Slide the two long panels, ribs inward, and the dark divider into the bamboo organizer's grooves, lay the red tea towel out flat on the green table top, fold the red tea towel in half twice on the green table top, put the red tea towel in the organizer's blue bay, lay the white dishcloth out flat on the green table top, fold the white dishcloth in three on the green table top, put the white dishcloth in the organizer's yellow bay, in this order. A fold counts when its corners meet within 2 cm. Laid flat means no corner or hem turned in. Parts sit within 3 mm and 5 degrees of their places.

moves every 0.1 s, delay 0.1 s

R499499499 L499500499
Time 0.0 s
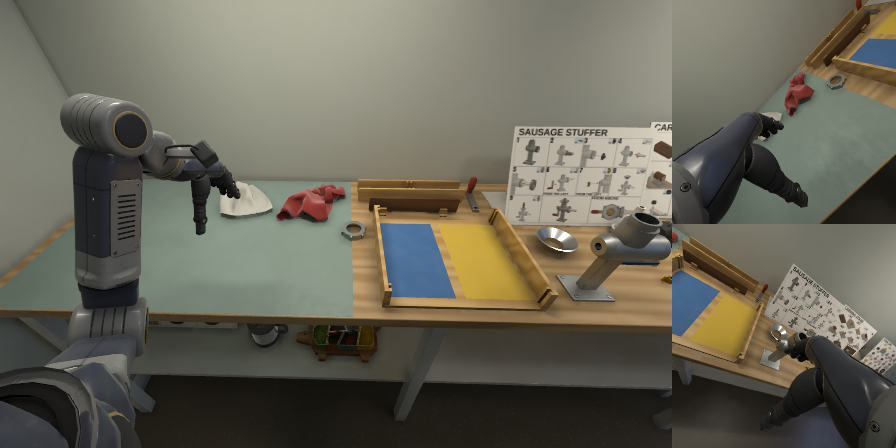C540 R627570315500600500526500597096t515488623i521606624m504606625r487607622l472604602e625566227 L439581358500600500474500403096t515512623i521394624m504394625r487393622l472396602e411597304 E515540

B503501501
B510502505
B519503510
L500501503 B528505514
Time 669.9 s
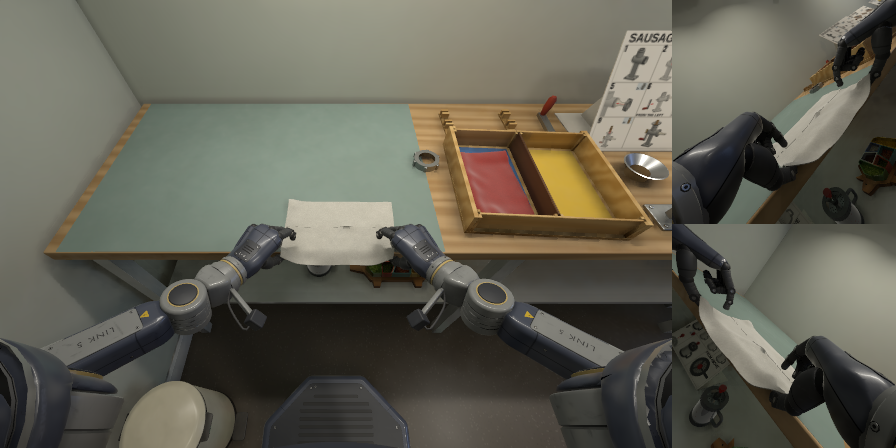C555 R525633329468581549456441568021t515521624i515572625m507543574r490540566l479539560e613593237 L469633328532581550456559432018t515476624i515430625m506457574r490460566l479461560e379591240 E500555

R502501496t500510498i501490498m500500498r500500498l500500498 L497502497t500493500i500507500
R502501496t500505500i500495500m500501500r500500501l501500500 L497501496t500496500
R502501496t500503501i500498501m500500501r500500501 L498501496t500496500
R502501496t500501501i499499501r500500501l500500501 L499501496t500497500i500505500
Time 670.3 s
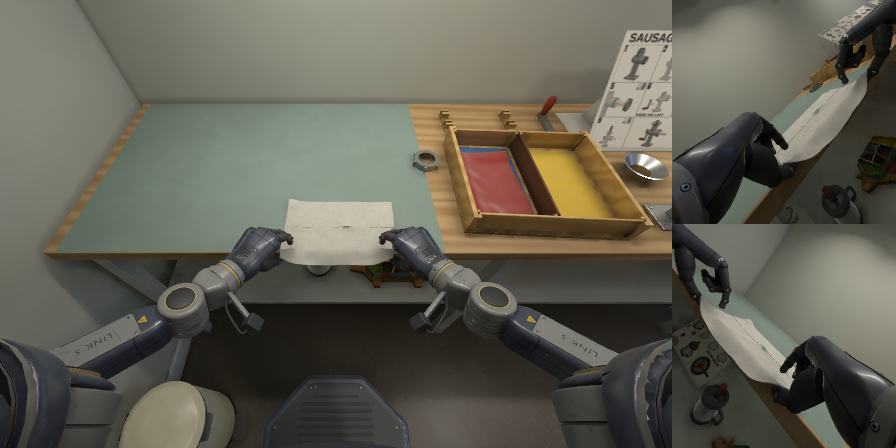C555 R526634327468581549456441568010t515529624i516565625m506544573r490540566l479539559e613593234 L468634327532581550456559432008t515470624i515437625m506457574r490460566l479461560e380592237 E500555

R502501497t500503500i500496500 L499501496t500496500
Rt500505500i500495500 Lt500496500i501505500
Rt499505500i500495500 Lt500496500i501505500
Rt499504500i500495500 Lt500496500i501505500
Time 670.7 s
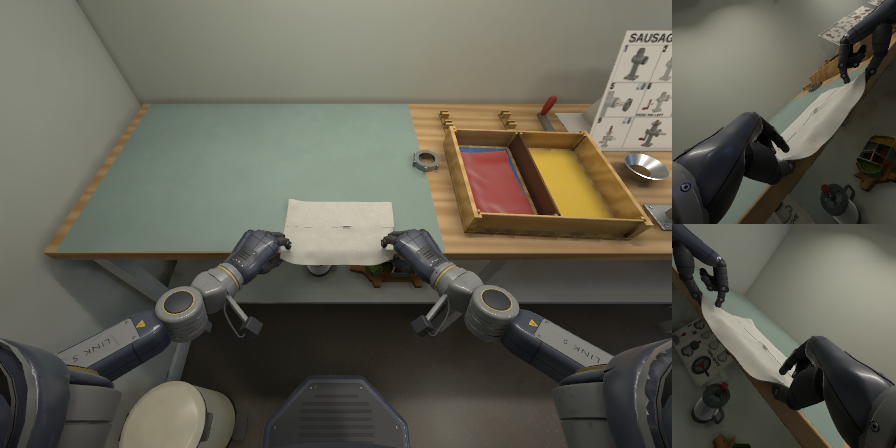C555 R527634327468581549456441568005t515532624i516561625m506543575r490540566l478539560e612594233 L468634326532581550456559432002t515466624i516442625m506457574r490460566l479461560e380592236 E500555

R501500499t500505500i501495500 Lt499496500i500505500
Rt500505500i500495500 Lt499496500i500505500
Rt500505500i500495500 Lt500496500i501505499
Rt500505500i501495500 Lt500495500i501506499
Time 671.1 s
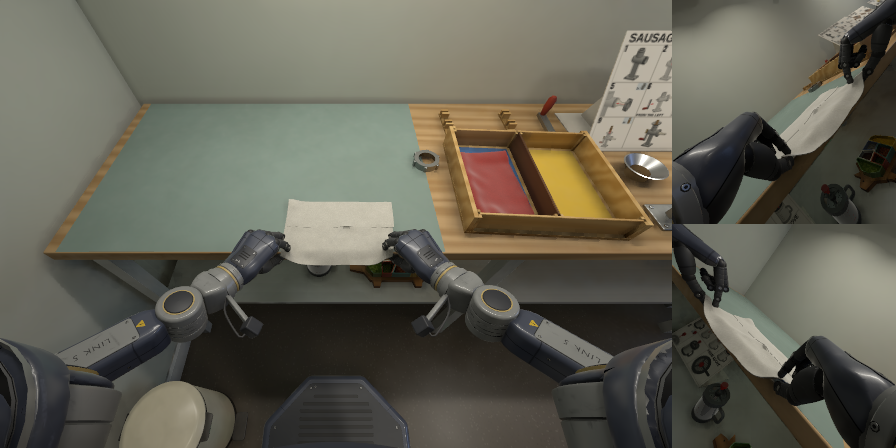C555 R527635327468581549456441568000t515539625i516555626m506543575r490540566l478539560e612594233 L468634326532581550456559432000t515462625i516447626m506457574r490460566l479461560e380592236 E500555

Rt500505500i501494499 Lt500494500i501506498
Rt500507499i501493498 Lt500492499
Rt500507499 Lt501491497i501508498
Rt500507497i501492497m500500499 Lt503479491i504520492m500500497r500500497l500500498
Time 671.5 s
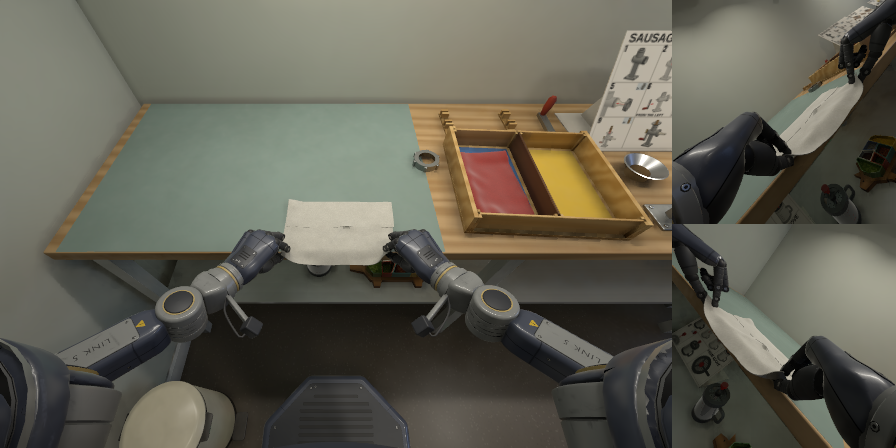C555 R527635327468581549456441568000t515540626i516554626m506543575r490540566l478539560e612594233 L468634326532581549456559432000t514460626i517447626m506457574r490460566l479461560e380592236 E500555

Rt502519492i504481492m500500497r500501498l500500498 Lt504468484i506531484l501500497
Rt504530486i506469485r500500497l501500497 Lt505465482i507532482m500500497r500500497
Rt504534482i507466481m500500497r500500497 Lm500500497r500500497l501499497
Ri507467482m500500497r500500497l501501497 Lm500500497r500500497
